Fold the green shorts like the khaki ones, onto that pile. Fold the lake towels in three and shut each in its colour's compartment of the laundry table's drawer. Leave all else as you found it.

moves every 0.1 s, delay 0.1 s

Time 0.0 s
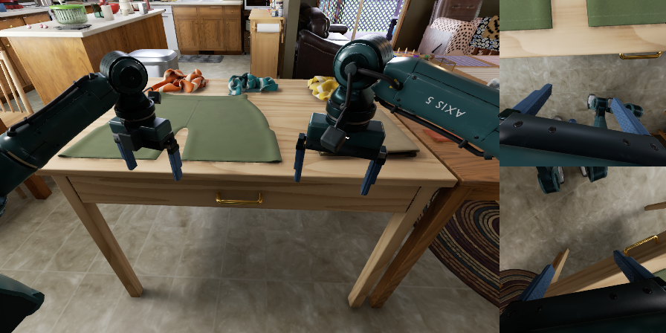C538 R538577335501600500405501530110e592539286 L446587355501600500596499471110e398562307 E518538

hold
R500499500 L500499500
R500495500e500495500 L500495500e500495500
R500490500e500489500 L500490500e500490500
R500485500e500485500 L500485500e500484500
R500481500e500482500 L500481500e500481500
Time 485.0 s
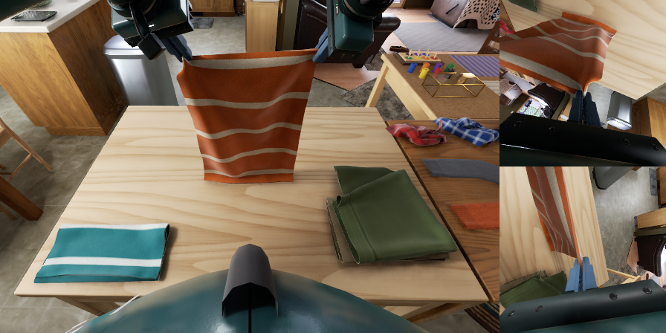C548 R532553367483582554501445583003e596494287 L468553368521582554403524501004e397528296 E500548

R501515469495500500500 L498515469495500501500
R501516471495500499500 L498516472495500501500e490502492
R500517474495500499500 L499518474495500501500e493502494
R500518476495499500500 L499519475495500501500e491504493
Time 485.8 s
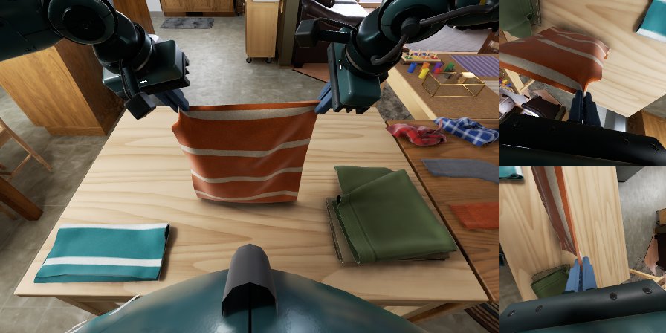C548 R532567345483589543500456590003e603497284 L468567345521588543403523500004e389531290 E500548

R501521477495500500500e508512502 L499521477495500501500
R500520477495500500500 L499520477495500501500
R500520476495500500500 L498520477495500500500
R500521477495500500500 L498521477495500500500
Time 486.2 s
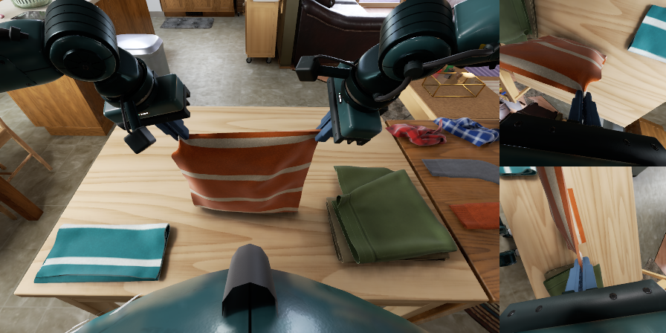C548 R532576335483591537500462593003e607502285 L468576336520591537403522499004e387534288 E500548

R501522478495500500500e504512504 L498521477496501501500
R501522479495500500500e507517505 L498522478495501501500
R501522478495500500500 L499522478495500501500
R500521478495500501500 L499522478495500501500
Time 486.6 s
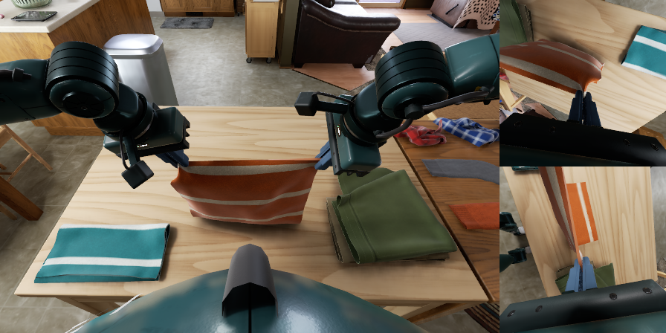C548 R533585326483594531500469595003e609507286 L468585326521593531403523498004e385538286 E500548

R500521477494500501500 L499521478495500501500
R500520478494499502500e506516502 L499521478494500501500
R500521478494499502500e508521502 L498521478494500501500
R501521478494500501500e505520503 L498522478494501501500
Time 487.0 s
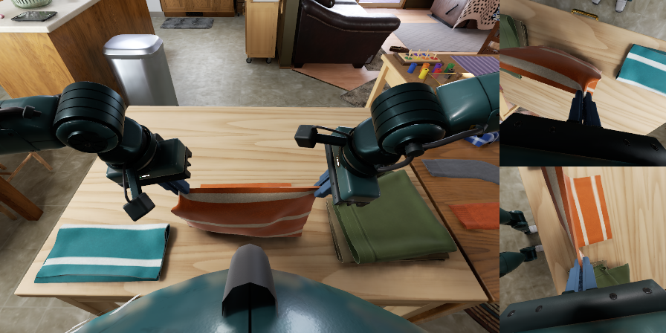C548 R533594317482595524501476597003e610512287 L468594317521595524403522497004e384542285 E500548

R501521479494500501500e502515503 L499522478494501501500
R500521479494500501500 L499522478494500501500
R500522479494500502500e504519502 L499522478495500501500
R501523479494499502500e507525500 L498522479495500501500
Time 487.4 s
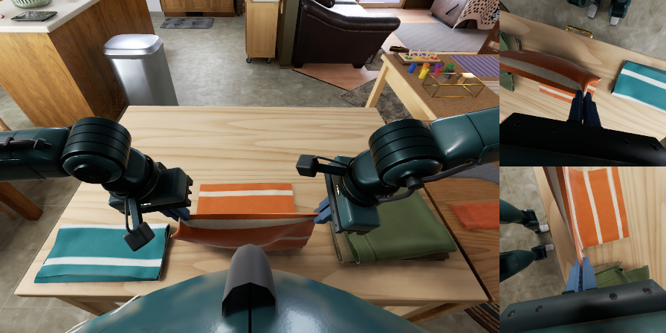C548 R533603308480597516501484599003e612519289 L468604308521597515402522496004e383546284 E500548

R501522480495500501500 L498521480494500501500
R500520482495500501500 L499520481495500501500
R500517484495500501500e503517500 L498517484496500501500
R501513487496500501500e506517497 L498513487496500501500
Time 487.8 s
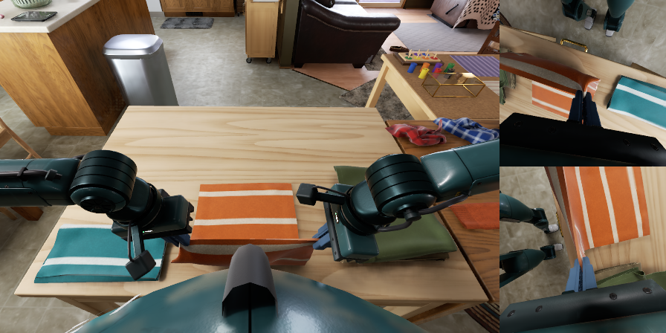C548 R532612299478597509501491600003e613528290 L468613300521597509402521495004e383550283 E500548

R501509491e505514497 L498509491
R501505495 L498505495
R500502498499500500500 L498502498499500501500
hold
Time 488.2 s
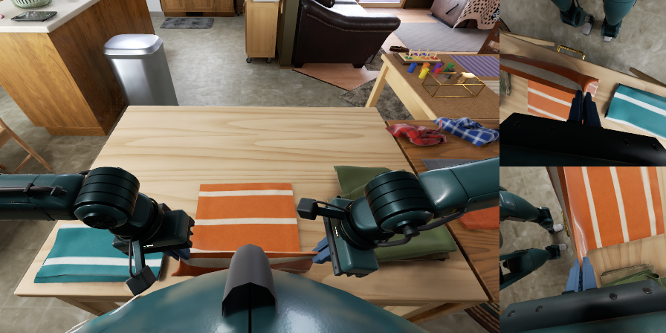C548 R533616295477597506501494600003e615534289 L468616296521598505402521495004e383552282 E500548

hold
hold
R498502498499500500500 L497502499
R495505497498500500500 L495503498
R493508496497500500500 L493505497
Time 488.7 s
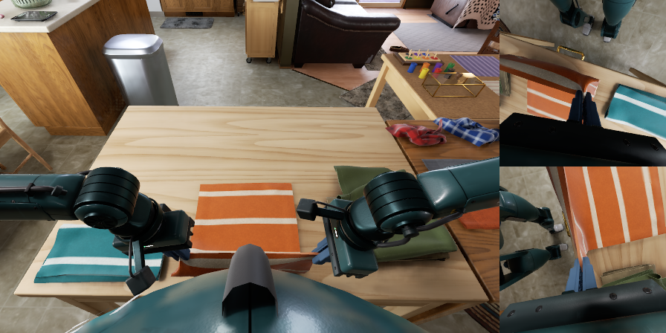C548 R532617295476597505501495600003e614534290 L468617296521598505402521495004e383552282 E500548

R492511496495500500500 L493507498
R494514499495500501500 L495511501500499501500
R497516504495500501500 L497514505501499502500
R499516509494500500500 L499516511502500501500
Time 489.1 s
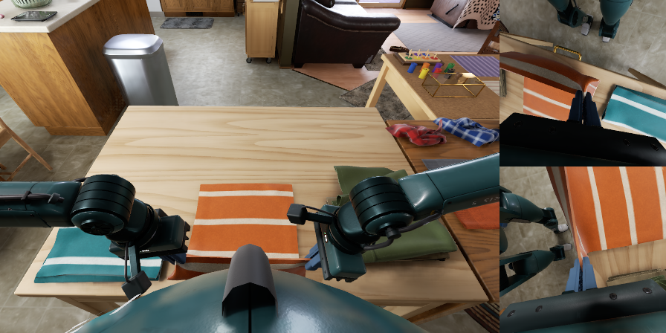C548 R529621294476597499501501600003e611537293 L466620295520598505402521495004e381553280 E500548

R500515512494500500500 L500517515502500500500
R500515513495500500500 L500516517502500500500
R501515513496500500500 L500515515502500501500
R501514513496500500500 L500515514502499501500
